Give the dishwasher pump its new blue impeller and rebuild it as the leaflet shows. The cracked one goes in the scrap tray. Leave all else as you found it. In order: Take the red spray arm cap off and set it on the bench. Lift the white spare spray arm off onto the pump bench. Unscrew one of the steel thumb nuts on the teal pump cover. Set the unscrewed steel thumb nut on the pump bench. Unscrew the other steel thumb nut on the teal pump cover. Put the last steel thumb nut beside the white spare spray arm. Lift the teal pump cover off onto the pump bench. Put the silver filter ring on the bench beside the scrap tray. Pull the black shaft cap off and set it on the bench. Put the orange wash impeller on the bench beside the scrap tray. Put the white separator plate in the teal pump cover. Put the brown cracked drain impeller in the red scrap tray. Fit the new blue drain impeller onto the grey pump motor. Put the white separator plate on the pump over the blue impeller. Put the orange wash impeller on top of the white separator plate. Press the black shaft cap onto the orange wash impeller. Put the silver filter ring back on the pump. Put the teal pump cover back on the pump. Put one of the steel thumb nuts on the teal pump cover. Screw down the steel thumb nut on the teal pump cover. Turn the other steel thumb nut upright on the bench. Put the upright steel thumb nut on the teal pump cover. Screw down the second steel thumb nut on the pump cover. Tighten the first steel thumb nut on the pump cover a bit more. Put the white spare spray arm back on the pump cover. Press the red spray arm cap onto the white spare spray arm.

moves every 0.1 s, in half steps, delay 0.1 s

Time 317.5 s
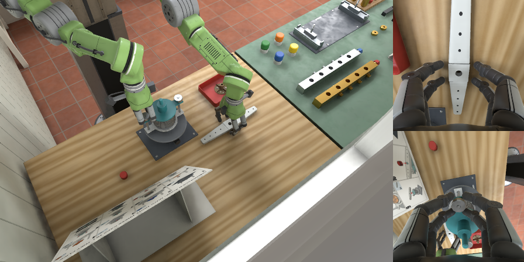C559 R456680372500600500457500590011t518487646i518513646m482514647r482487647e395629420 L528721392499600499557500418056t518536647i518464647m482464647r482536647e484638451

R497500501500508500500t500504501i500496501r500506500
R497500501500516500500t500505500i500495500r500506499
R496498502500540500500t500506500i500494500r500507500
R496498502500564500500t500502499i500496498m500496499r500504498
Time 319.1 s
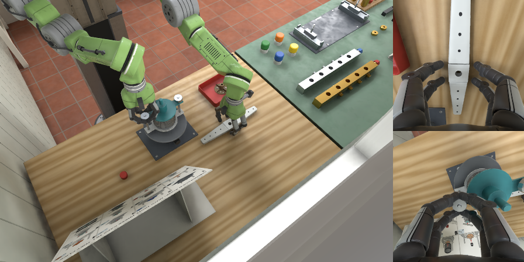C559 R455681372499600500598501518000t519495646i518507646m482509645r482496646e397639419 L528721392499600499557500418056t518536647i518464647m482464647r482536647e484638451

R498496499500580500500i500479489
R498496499499580502500
R498496499498580499500e505504496
R498496499498580499500
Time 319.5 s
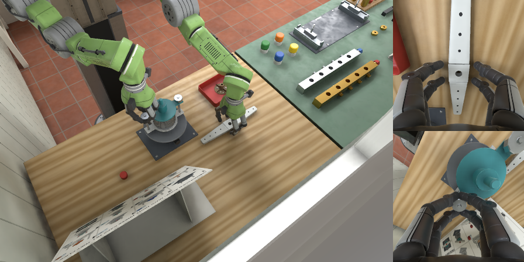C559 R455681373499600501594501467000t519495646i518507646m482508645r482496646e397641418 L528721392499600499557500418056t518536647i518464647m482464647r482536647e484638451

R496496499500580500500m500486494r500515492e502502497
R496496499500580500500e503498495
R497496498498580499500
R496496499498576499500
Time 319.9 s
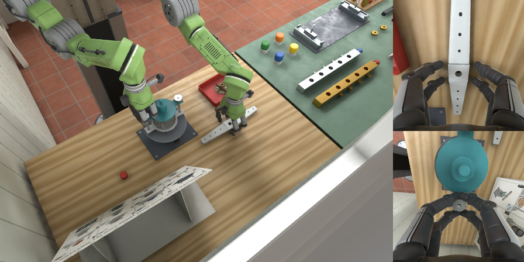C559 R455681373500600501555501416000t519495646i518506646m482507645r482497646e397642418 L528721392499600499557500418056t518536647i518464647m482464647r482536647e484638451

R496496499500548500500m500484492r500517490
hold
hold
R496498502500500500500 L496494502
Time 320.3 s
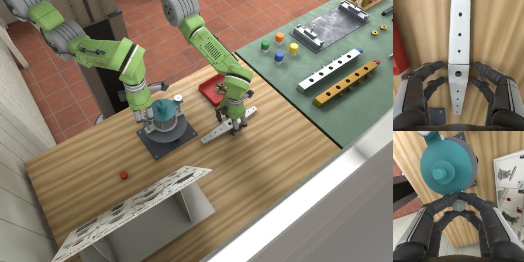C559 R455681373500600501528501404000t519495646i518506646m482506645r482497645e398643418 L528721392499600499557500418056t518536647i518464647m482464647r482536647e484638451

hold
hold
hold
R496498502500500500500 L496494502
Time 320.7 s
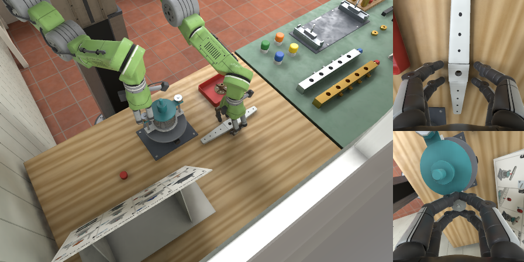C559 R455681373500600501528501404000t520496646i518505646m482506645r482498645e398643418 L528721392499600499557500418056t518536647i518464647m482464647r482536647e484638451

hold
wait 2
Rr500517491
R497494501498496499500t499510495i500484492m500488494r500513493
R496492499497494501500t499500498i500495497m500497498r500502498
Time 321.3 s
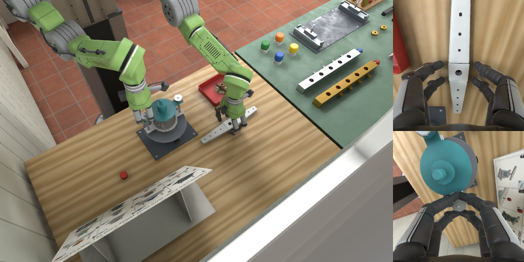C559 R455681373500600501528501404000t520496646i518505646m482506645r482498645e397643418 L528720392499600499557500418056t518536647i518464647m482464647r482536647e483638451

R496492499497494501500t499491501i500507500m500507501r500490501
R496494499500494500500t499488500i500510500m500510501r500487501
R496494499500492500500t499489501i500511501m500511502r500487501
R494496501500484500500t499492500i500509500m500507501r500489500
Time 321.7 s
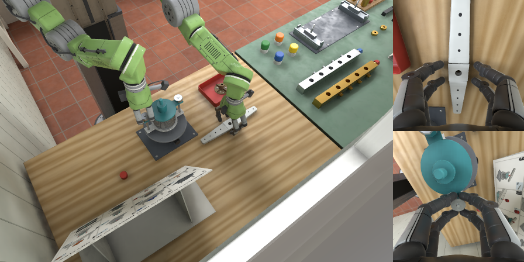C559 R455680373500600500532500405010t519486646i518512646m482513646r482488646e398642418 L528720392499600499557500418056t518536647i518464647m482464647r482536647e483638451

R496498502500448500500t500498500i500505500m500502500r500496500
R499500502500412500500t500501500i500501500r500501500
R500500500500394500500i500498500m500499500
R499500502500390500500 L499498502
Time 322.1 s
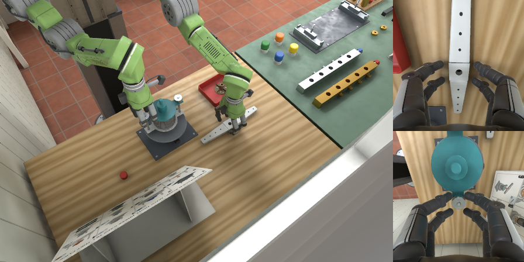C559 R455680372500600500571500429020t519483646i518518646m482517646r482482646e397640418 L528720392499600499557500418056t518536647i518464647m482464647r482536647e483638451

R499498502500390500500
R498498503500390500500
R496498502500388500500
R496498502500390500500e497476501
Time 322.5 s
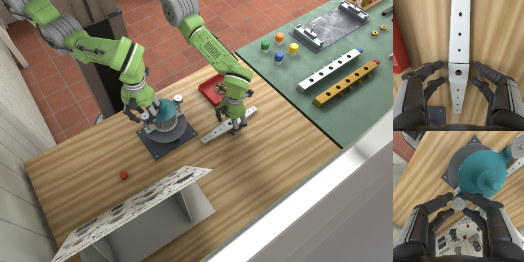C559 R455680372500600500600500502017t519483646i518516646m482516647r482484646e396637419 L528720392499600499557500418056t518536647i518464647m482464647r482536647e483638451

R497500501500390500500
R499498502500390500500
R499500502500390500500
R499498502500390500500
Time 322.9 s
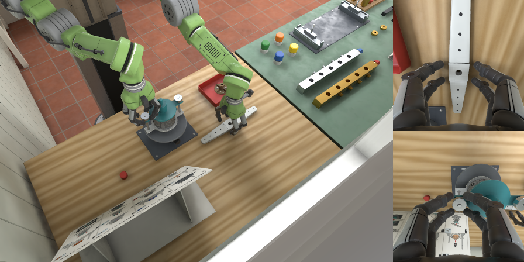C559 R455680372500600500574500567017t519483646i518516646m482516647r482484646e396634419 L528720392499600499557500418056t518536647i518464647m482464647r482536647e484638451

R499498502498390499500
R498498503498390499500
R496498502500390500500e500476500
R497498501500396500500
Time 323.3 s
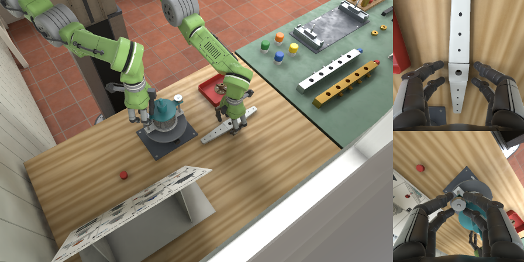C559 R456680372500600500503500600017t519484646i518516646m482516647r482484646e395630420 L528720392499600499557500418056t518536647i518464647m482464647r482536647e484638451

R497498501500434500500
hold
hold
hold
